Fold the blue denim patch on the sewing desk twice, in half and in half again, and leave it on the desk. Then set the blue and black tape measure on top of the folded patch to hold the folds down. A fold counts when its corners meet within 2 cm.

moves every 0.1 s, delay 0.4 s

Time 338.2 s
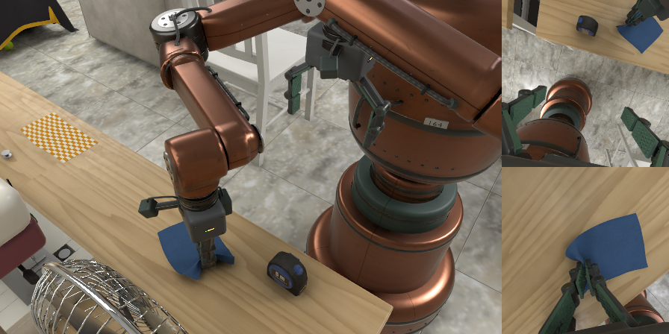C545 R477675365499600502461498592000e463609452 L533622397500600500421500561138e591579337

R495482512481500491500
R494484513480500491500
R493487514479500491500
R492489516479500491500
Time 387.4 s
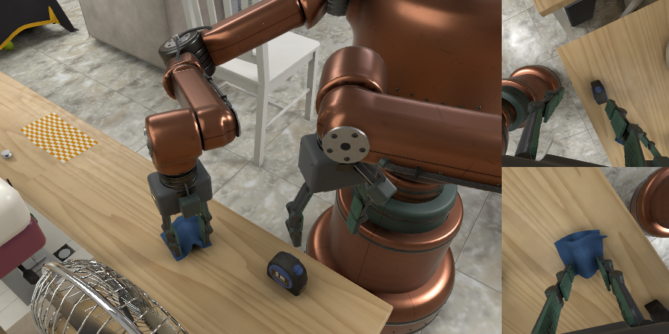C545 R469674375500600500588500547047e464627462 L528639354500600499403500476085e610580327

hold
hold
hold
hold
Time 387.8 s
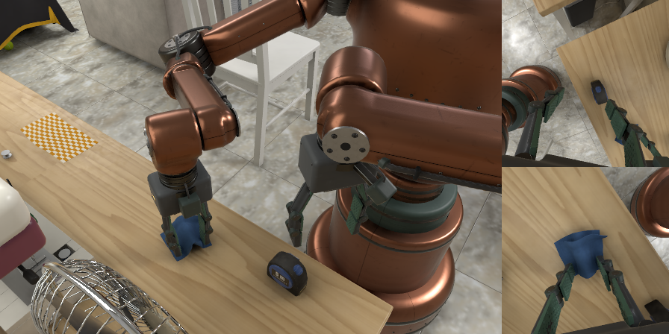C545 R469674375500600500588500547047e464627462 L528639354500600499403500476085e610580327

hold
hold
hold
hold
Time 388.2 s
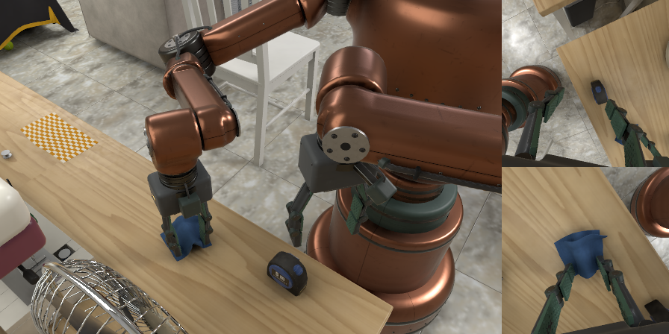C545 R469674375500600500588500547047e464627462 L528639354500600499403500476085e610580327

hold
hold
hold
hold
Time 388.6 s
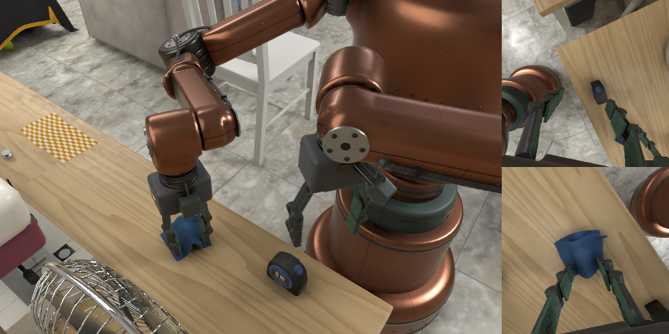C545 R469674375500600500588500547047e464627462 L528639354500600499403500476085e610580327

hold
hold
hold
hold
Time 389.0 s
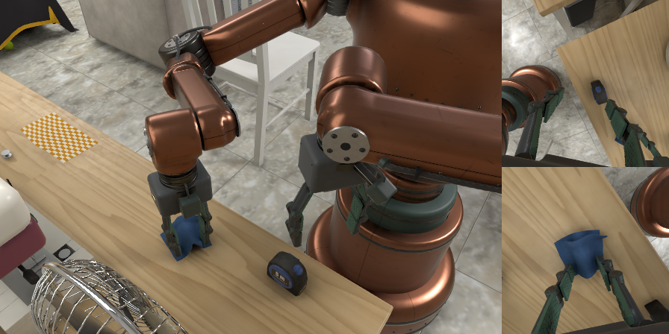C545 R469674375500600500588500547047e464627462 L528639354500600499403500476085e610580327

hold
hold
hold
hold
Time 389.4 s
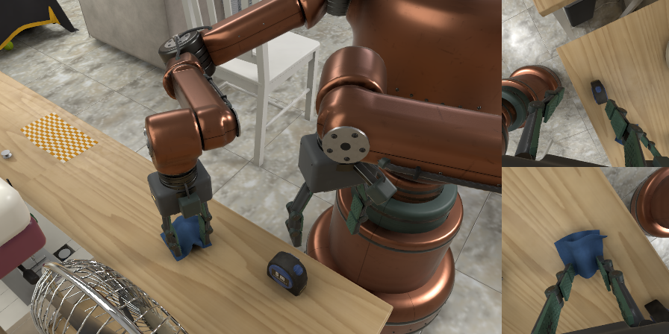C545 R469674375500600500588500547047e464627462 L528639354500600499403500476085e610580327

hold
hold
hold
hold
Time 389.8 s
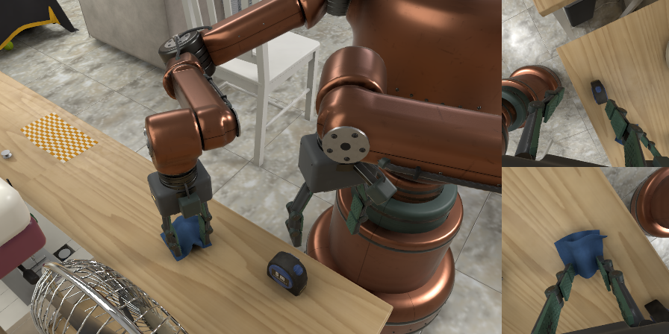C545 R469674375500600500588500547047e464627462 L528639354500600499403500476085e610580327

R500502501500500499495
hold
hold
R500502500
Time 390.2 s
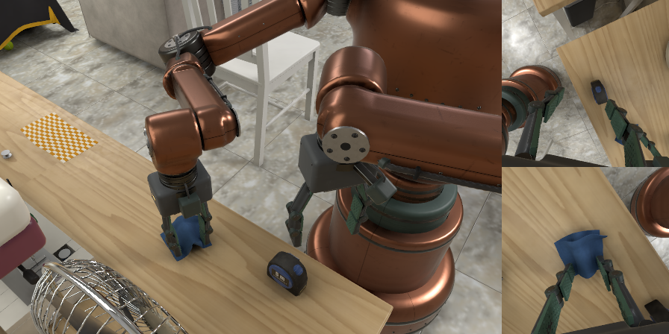C545 R469674375500600500588500547047e464627462 L528639354500600499403500476085e610580327

R500502500500500500495
hold
hold
hold
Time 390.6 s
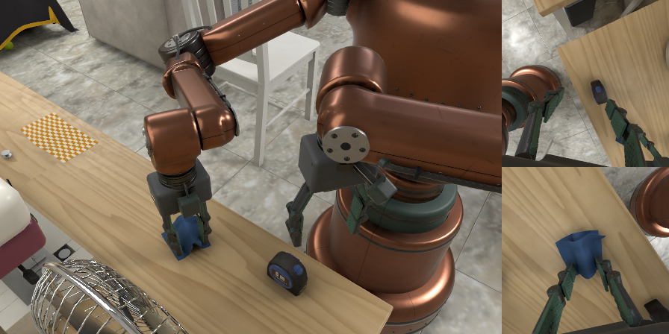C545 R469674375500600499588500547042e464627463 L528639354500600499403500476085e610580327

hold
hold
hold
hold
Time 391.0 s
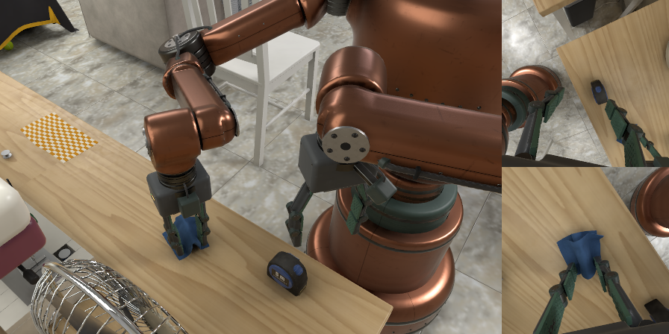C545 R468674375500600499588500547037e464627463 L528639354500600499403500476085e610580327

hold
hold
hold
hold
